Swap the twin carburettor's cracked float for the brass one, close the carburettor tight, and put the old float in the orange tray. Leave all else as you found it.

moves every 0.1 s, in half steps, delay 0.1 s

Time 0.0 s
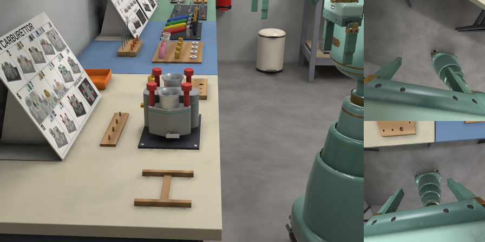C524 R558573637500600500490500599110e566506708 L589576527500600500489500599110e657512505

hold
B501501500
B503503501
R500500500 L500500500 B506507501
B509510501
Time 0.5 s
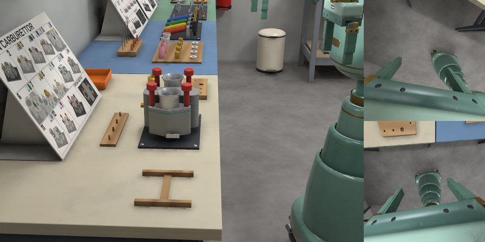C524 R557573635500600500490500599110e565506706 L588576526500600499489501599110e656512503

B512513502
B514517503
B517520503
B519522504
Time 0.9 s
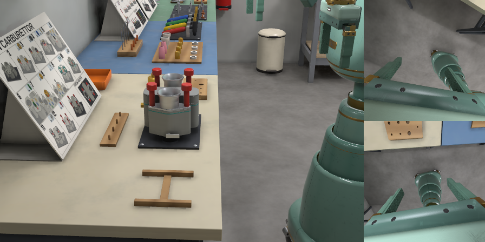C524 R552573627500600500489500599110e559507697 L584576518500600500488500599110e652512495

B522525505
B524527504
B525529504
B527531505
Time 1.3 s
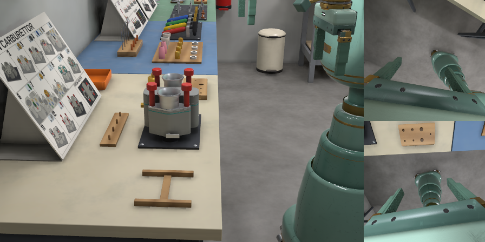C524 R543573612500600500488500599110e550507683 L576576504500600500487500599110e645512482

B528532506
B529533506
B529534505
B530534505
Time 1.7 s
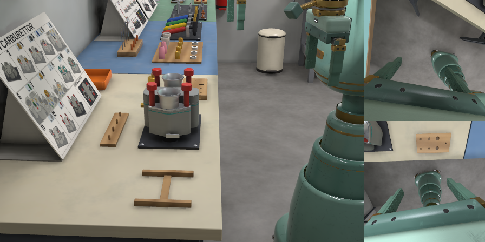C524 R533573595500600500486500599110e538506666 L568576487500600500485500599110e637512466

B530534506
B529534506
B529533505
B528532505
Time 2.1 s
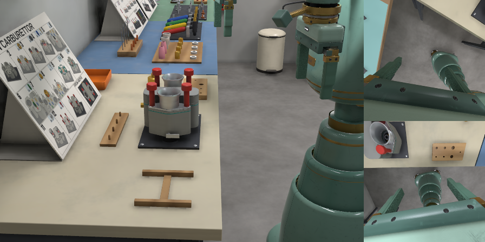C524 R521573574500600500484500599110e526506648 L558576467500600500484500599110e629512450

B526530505
B525529505
B524527505
B521524504
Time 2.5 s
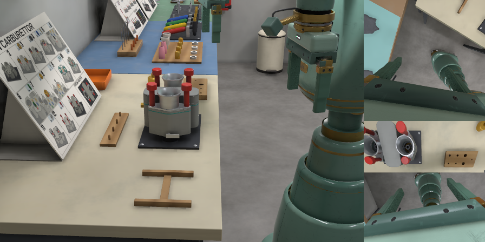C524 R514573560500600500483500599110e517506632 L552576454500600500482500598110e622512436

B519522504
B517519503
B514516502
B511513502
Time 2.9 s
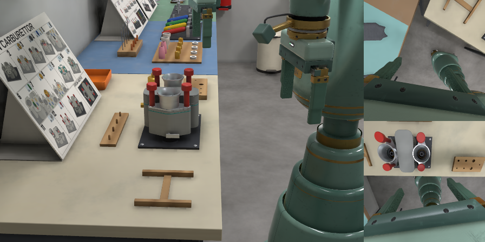C524 R508573550500600500482500598110e510506621 L548576443500600500481500598110e617512426

B509510502
B506506501
hold
hold
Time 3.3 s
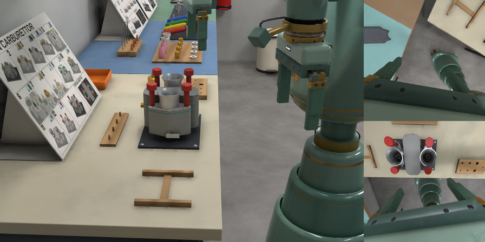C524 R506574546500600500482500598110e508506617 L546577440500600500481500598110e616512423

hold
hold
hold
hold
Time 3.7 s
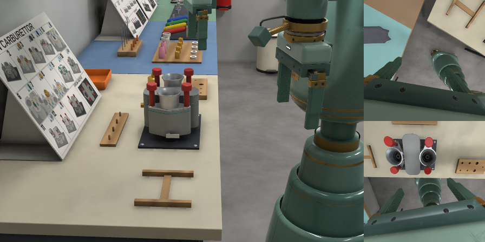C524 R506573546500600500482500598110e508506618 L546576440500600500481500598110e616512423

hold
hold
B502502500
B506506501
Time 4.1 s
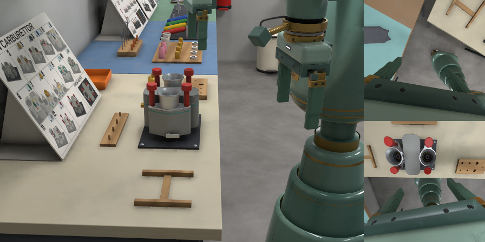C524 R506573546500600500482500598110e508506617 L546576440500600500481500598110e616512423

B511510502
B516514503
B520518504
B523521504
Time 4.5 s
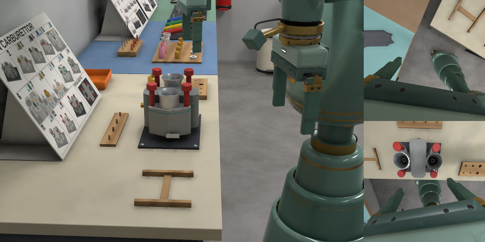C524 R501573538500600500481500598110e502507609 L542576432500600500480501598110e612512416

B525522505
B527523505
B527524505
B525523505
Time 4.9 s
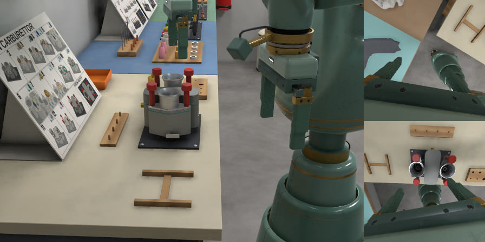C524 R491574523500600500479500598110e492506596 L533576417500600500478500598110e604512404

B523521504
B521518504
B517515503
B512511502
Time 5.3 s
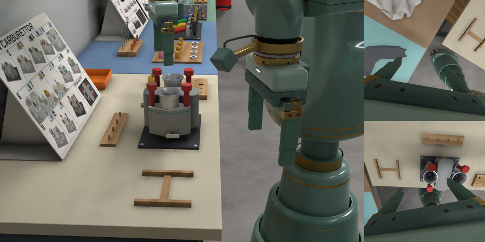C524 R485574513500600500478500598110e485506585 L528576408500600500478500597110e599512394

B506506501
hold
hold
hold
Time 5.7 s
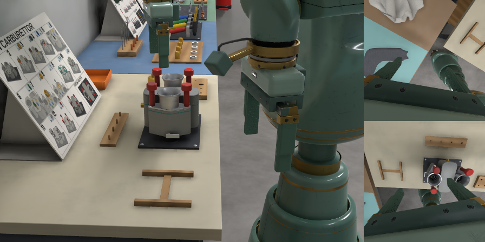C524 R484573512500600500478500598110e483506583 L528576407500600500477500597110e598512392

hold
hold
hold
hold
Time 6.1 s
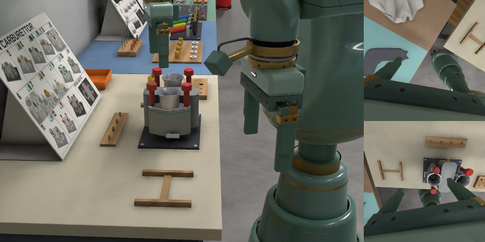C524 R484573511500600500478500598110e483506583 L528576407500600500477500597110e598512392

hold
hold
R500502503500522500497
R499504506500546500492
R499506506500570500500
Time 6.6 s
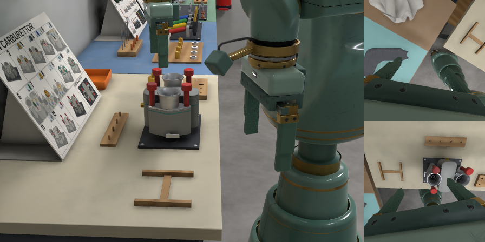C524 R484574512500600500489500599102e483507583 L528576407500600500477500597110e598512392

R496508505500590500495
R495508506500600500500
R496510508500600500494
R497510510500600500500
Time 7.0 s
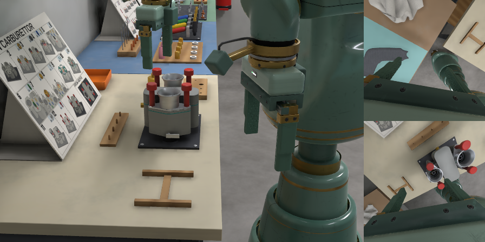C524 R483576513501600500554500584091e482511585 L528576407500600500477500597110e598512392

R496510508500600500495
R498510507500600500500
R498512507501600502494e496530508
R498510507501602502500
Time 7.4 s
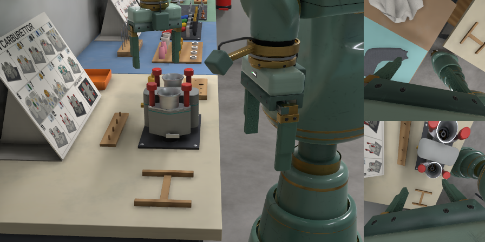C524 R482578515500600500599500515080e481516587 L528576407500600500477500597110e598512392

R499510508500602500495
R499510508498600501500
R496508508500600500495
R495508506500600500500
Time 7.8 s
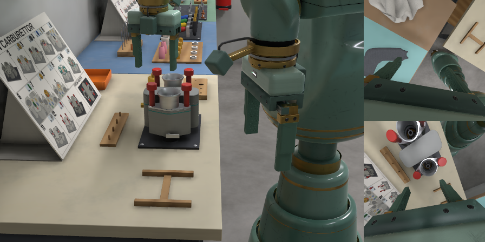C524 R482580516500600499586500450070e481522589 L528576407500600500477500597110e598512392

R495510506500600500494
R496510508500600500500
R496510508501600502495
R497510510501602502500
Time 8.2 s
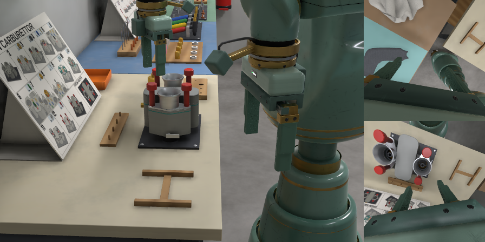C524 R480583518500600500519500402059e481528590 L528576407500600500477500597110e598512392

R499510508500602500494
R498510507500600500500
R496510508500600500495e501538504
R497510510500600500500
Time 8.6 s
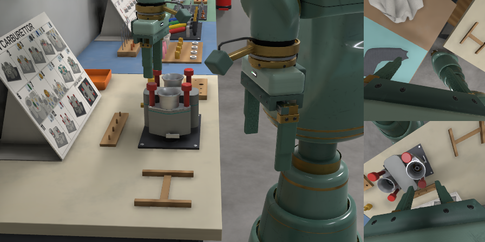C524 R479585519500600500445500417048e481535592 L528576407500600500477500597110e598512392

R499508508500600500495
R498508507500600500500
R498510507500598500497
R498508507500580500500
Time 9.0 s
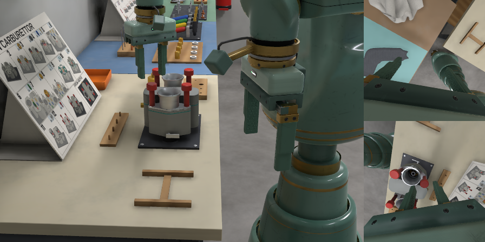C524 R479587521500600500405500468040e482542593 L528576407500600500477500597110e598512392

R498506504500556500500
R500504503500530500500
hold
hold
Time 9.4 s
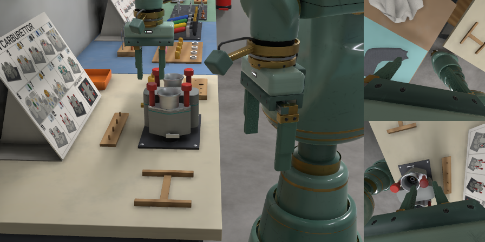C524 R478588522500600500400500504040e483545593 L528576407500600500477500597110e598512392

hold
hold
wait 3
R500502500
R502506499500500500503
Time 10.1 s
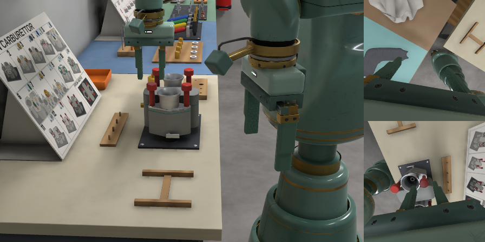C524 R478588522500600500400500503040e483545593 L528576407500600500477500597110e598512392

R503514500
R501518502500500500494
R500520500
R500520500
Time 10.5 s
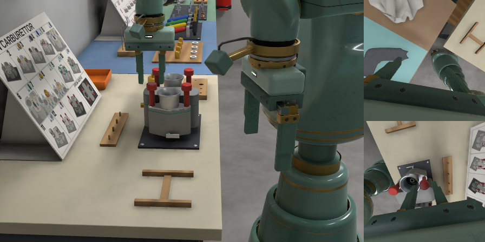C524 R478592522500600500400500504037e483547593 L528576407500600500477500597110e598512392

R503516500
R503510500
hold
R500502500
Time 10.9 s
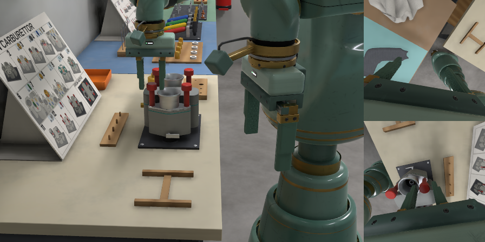C524 R479595522500600500400500504037e484549593 L528576407500600500477500597110e598512392

R500500500500500500475
hold
hold
hold
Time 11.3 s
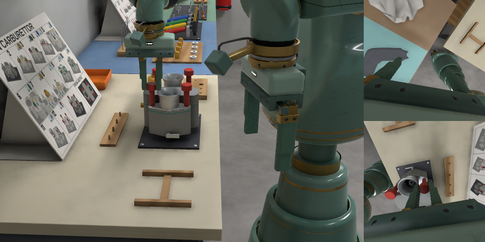C524 R478595522500600500400500504023e484549593 L528576407500600500477500597110e598512392

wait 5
R501498502
hold
hold
R501498502500484500500
R501498502500468500500
R501498502500450500500
R500498500500432500500
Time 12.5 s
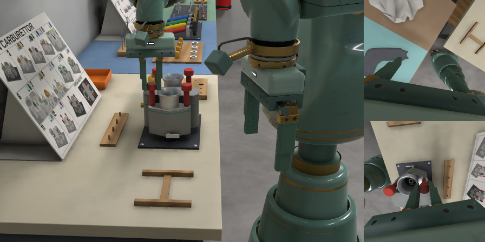C524 R478595522500600500403500475023e483547594 L528576407500600500477500597110e598512392

R500498500500414500500
R500498500500400500500
R500498500501394502500
R500498500501392502500
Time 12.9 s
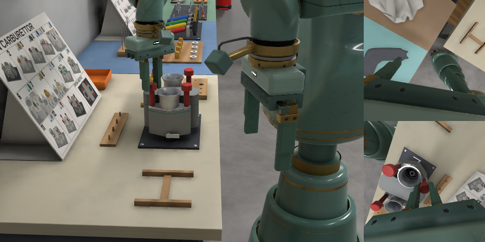C524 R478595521500600500438500421023e482541594 L528576407500600500477500597110e598512392

R500498500500392500500
R500498500500392500500e497476500
R500498500500392500500
R500498500500392500500
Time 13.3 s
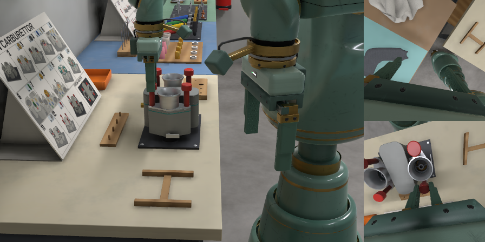C524 R479595521500600500526500403023e481535594 L528576407500600500477500597110e598512392

R500496500498394501500
R500496500498394501500
R502496499498392501500
R502496499498392501500
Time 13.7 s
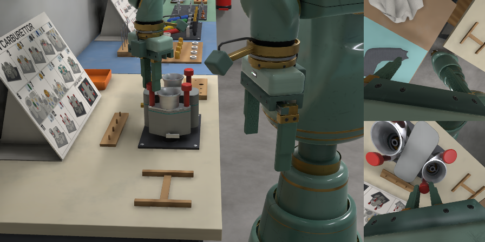C524 R479595521500600500582500443023e481529593 L528576407500600500477500597110e598512392

R502496499500392500500
R502496499500392500500
R500496500500392500500
R500496500500392500500
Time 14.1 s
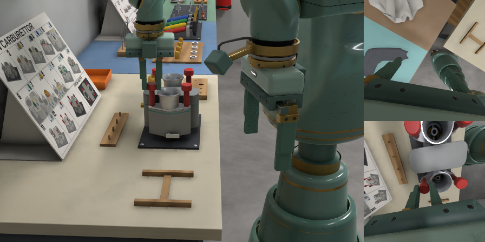C524 R479595522500600500595500531023e481523592 L528576407500600500477500597110e598512392

R500496500500392500500
R500496500500394500500
R500496500500394500500
R502496499500392500500
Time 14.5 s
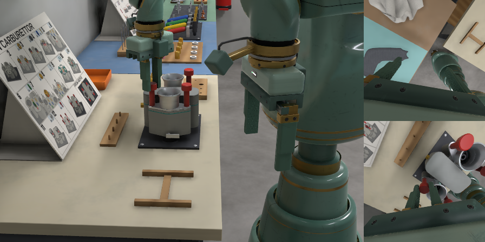C524 R479595522500600500552500585023e481519591 L528576407500600500477500597110e598512392

R500496500500392500500
R500494500500394500500
R500494500500408500500
R500494500500424500500
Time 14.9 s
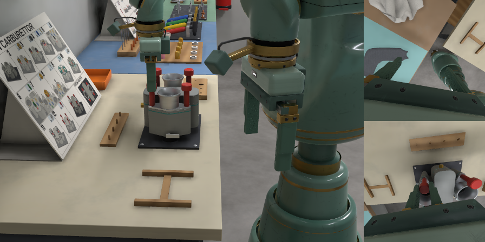C524 R479595522500600500471500596023e482515590 L528576407500600500477500597110e598512392

R500494500500442500500
R500494500500458500500
R500494500500478500500
hold
